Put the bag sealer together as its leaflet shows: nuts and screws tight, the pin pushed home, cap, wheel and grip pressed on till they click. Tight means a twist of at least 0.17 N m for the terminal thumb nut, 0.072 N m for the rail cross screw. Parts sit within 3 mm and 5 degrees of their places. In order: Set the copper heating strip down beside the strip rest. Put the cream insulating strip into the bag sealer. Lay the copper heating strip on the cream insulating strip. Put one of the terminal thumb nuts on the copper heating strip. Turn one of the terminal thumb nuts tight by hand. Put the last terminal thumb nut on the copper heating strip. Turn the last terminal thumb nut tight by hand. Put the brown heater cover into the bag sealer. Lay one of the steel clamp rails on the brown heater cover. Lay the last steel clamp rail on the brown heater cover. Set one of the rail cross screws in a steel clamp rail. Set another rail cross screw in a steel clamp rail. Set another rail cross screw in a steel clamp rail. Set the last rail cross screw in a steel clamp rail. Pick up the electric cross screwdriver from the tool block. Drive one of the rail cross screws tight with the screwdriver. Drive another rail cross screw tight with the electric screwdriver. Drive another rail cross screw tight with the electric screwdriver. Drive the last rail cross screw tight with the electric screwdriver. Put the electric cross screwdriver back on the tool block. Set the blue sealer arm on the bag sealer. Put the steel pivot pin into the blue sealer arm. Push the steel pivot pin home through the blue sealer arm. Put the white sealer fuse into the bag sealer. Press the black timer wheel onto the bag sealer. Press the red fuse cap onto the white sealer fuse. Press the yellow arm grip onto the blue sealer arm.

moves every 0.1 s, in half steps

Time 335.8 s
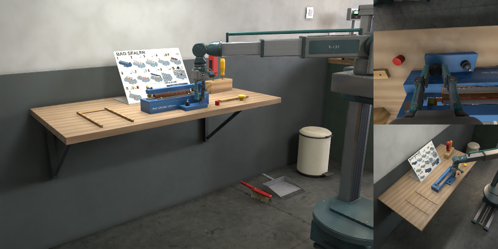C516 R518586685500600500418501443028e542528681

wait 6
R500504500
R497506499
R497508499
R497508499
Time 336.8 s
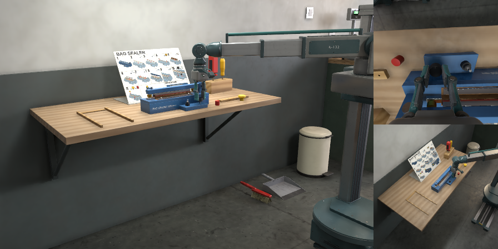C516 R517587684500600500418501443028e542529681

R500510500
R500510500
hold
hold
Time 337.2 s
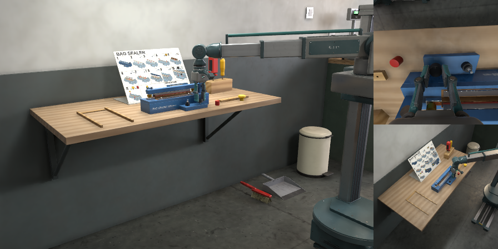C516 R517588684500600500418500443028e541530681

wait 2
R500504500
R500506500
R500510500
R500510500
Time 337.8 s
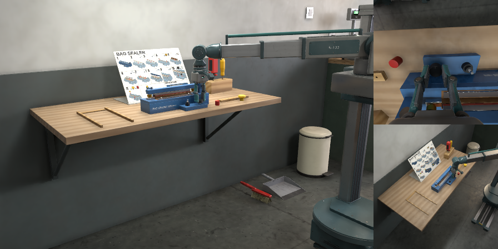C516 R517589684500600500418500443028e541531681

R500510500
R500508500
R500510500
R498510501
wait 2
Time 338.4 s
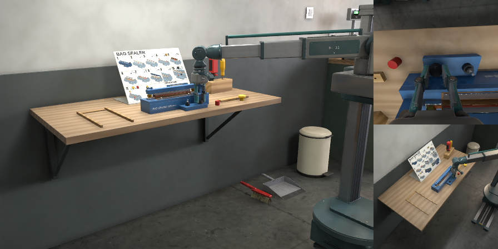C516 R517590684500600500418500443028e541531681

R498508501
R498504501
R498500501
R498496501
hold
hold
R498496501500498500500
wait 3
R498496501500500500515
R498496501500500500511
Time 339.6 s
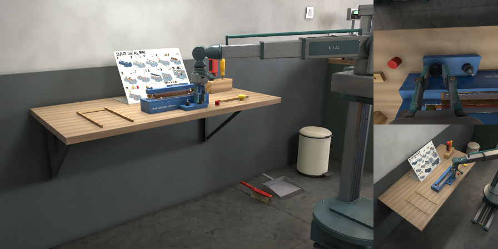C516 R517590684500600500418500443028e542531681

hold
hold
hold
hold
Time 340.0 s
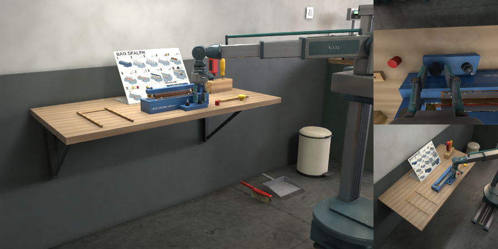C516 R517589684500600500418500443039e541531681

R508482504500500500496
R519464510
R547456526
R576464541
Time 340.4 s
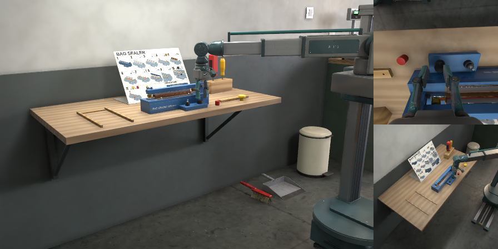C516 R521584687500600500418500443035e544527682

R599480552
R606496554
R590512545
R564522533
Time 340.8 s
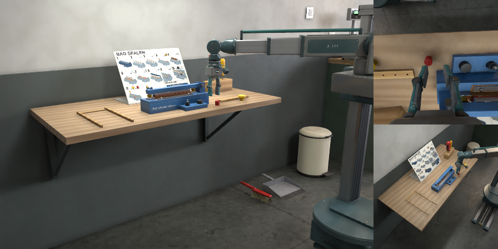C516 R537584694500600500418500443035e559526689

R536524517
R515522507
R505514502
hold
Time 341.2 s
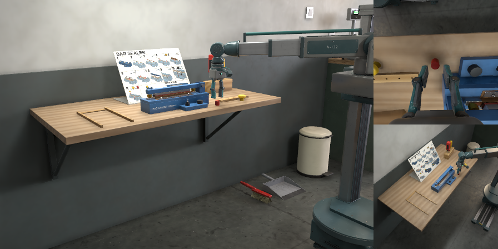C516 R540587696500600500418500443035e564529690

hold
hold
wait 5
R500512500
R499524498
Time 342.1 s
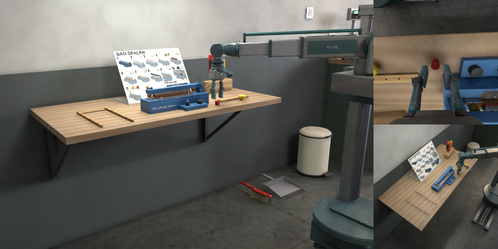C516 R540587696500600500418500443035e564529690

R501534497
R501536497
R502528499
R502518499
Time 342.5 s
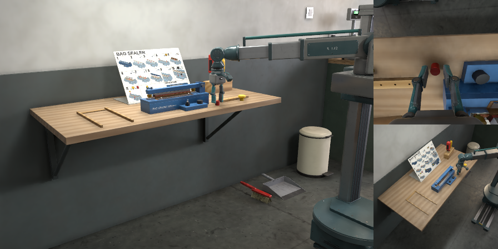C516 R540593696500600500418500443035e564534690

R500510500
hold
R500502500
R500500500500502500475
hold
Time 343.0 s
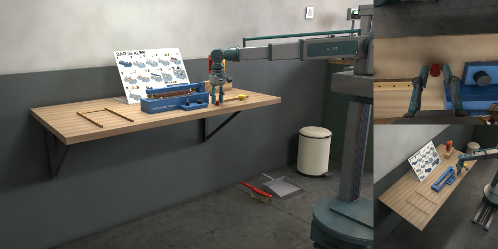C516 R540594696500600500418500443035e564535690

hold
hold
hold
hold
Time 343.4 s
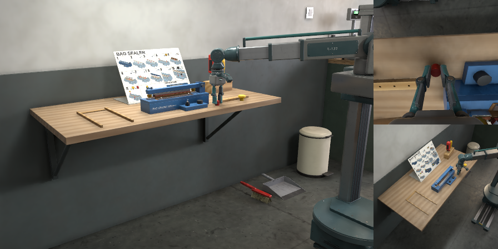C516 R540594696500600500418500443022e564535690

hold
hold
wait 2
R500476500
R497452497
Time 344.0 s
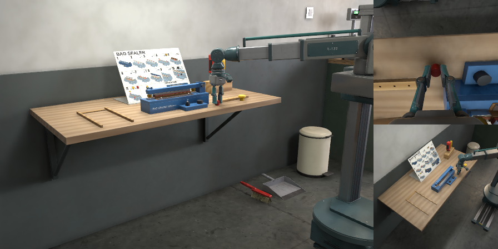C516 R540593696500600500418500443021e564534690

R473432482
R443428465
R414436448
R393448438
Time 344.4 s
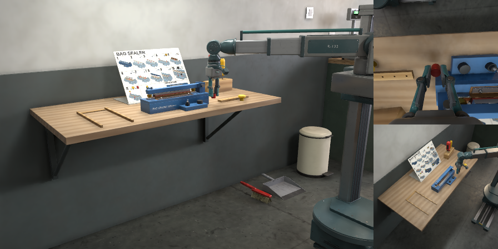C516 R533583691500600500418500443021e557525687

R384462430
R381474432
R386484434
R397492441
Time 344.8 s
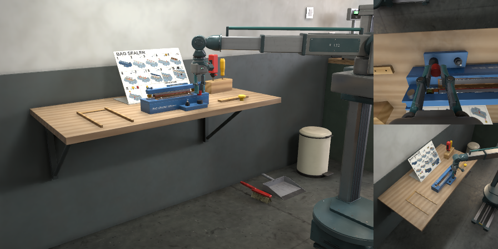C516 R514577681500600500418501443021e539520678

R420500452
R441506464
R464512477500498500500
R479514488
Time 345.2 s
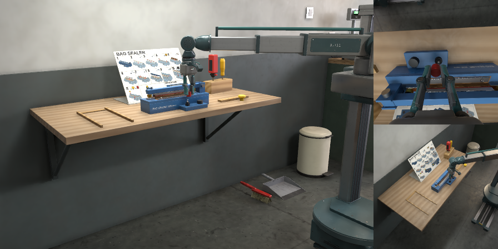C516 R503578674500600500418500443021e528521672

R490514495
R497510499
R500506500
hold
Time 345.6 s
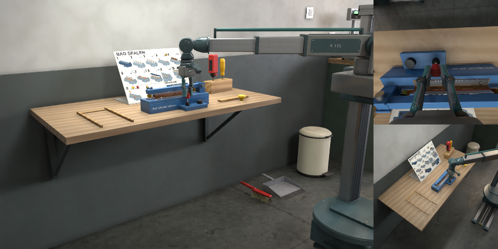C516 R502580674501600500418501443021e526522671

R500502500
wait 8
R500502500
R500506500
R500510500
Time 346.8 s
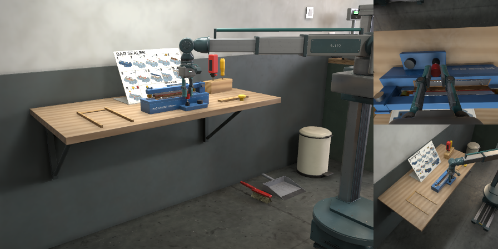C516 R502580674501600500418501443021e526523671

R500512500
R500512500
R500512500
R500512500
